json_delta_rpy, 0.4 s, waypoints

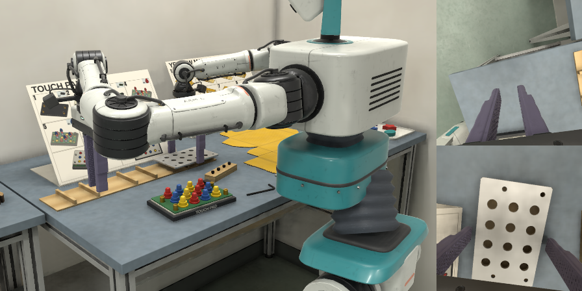R 571 -65 851, 0 0 -100, -99 12 0, 126. L 406 396 939, 0 0 -100, 97 -23 0, 29. Base. Camera -446 1027 1354, 60 -74 -30, -78 -63 0

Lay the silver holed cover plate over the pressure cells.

{"right": {"position": {"x": 0.0, "y": 0.0, "z": -4.0}}, "left": {"position": {"x": -0.1, "y": -0.5, "z": -0.8}, "rotation": {"roll": -0.2, "pitch": -0.1, "yaw": 0.0}}, "base": {"forward": -0.1, "left": 0.0, "turn_left": 0.0}}
